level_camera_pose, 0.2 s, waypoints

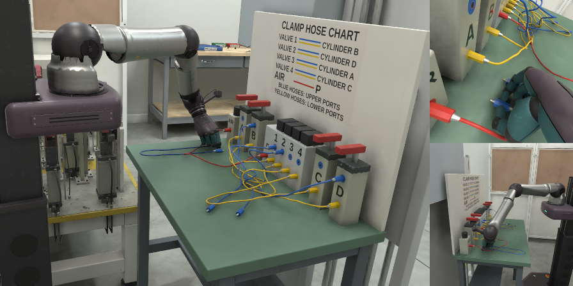R 43 532 1467, 30 95 12, 36 0 -93, 0, tips 18 35 106, 18 57 108, 7 43 68, -9 40 61, -21 40 55. Base. Camera 1393, 2 33 94, 100 -7 0
R511633617530595512536500407000t500500500i500500500m500500500r500500500l500500500 B500500500

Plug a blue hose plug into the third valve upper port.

R512625614530595513536502407000t502513493i503485491m500500497r500500498l500500499
